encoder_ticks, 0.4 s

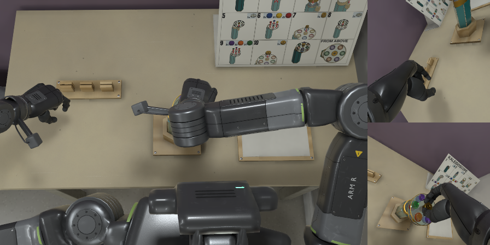R joints 121 -1 -89 112 -102 93 -69, 352 113 226, 0 1 -100, 100 4 0, 14, tips 18 33 123, 24 59 124, 7 66 125, -10 43 56, -22 42 51. L joints 109 121 -96 126 101 -64 -24, 278 453 128, 0 1 -100, -90 44 1, 13, tips 15 -27 125, 15 -67 125, 7 -44 74, -10 -40 66, -21 -39 60. Torso joints 226. Base. Camera 39 51 1091, 30 7 -95, 25 -97 1
3424,2042,1030,3322,889,3110,1258,14,18,33,123,24,59,124,7,66,125,-10,43,56,-22,42,51,3290,3428,951,3483,3193,1323,1778,13,15,-27,125,15,-67,125,7,-44,74,-10,-40,66,-21,-39,60,226,0,0,2048

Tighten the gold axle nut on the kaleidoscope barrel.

3431,2026,1027,3308,906,3138,1298,0,18,47,119,23,56,124,6,53,120,-10,44,56,-21,41,51,3290,3428,951,3484,3193,1323,1779,13,15,-27,125,15,-66,125,7,-44,74,-10,-40,66,-21,-39,60,226,0,0,2048
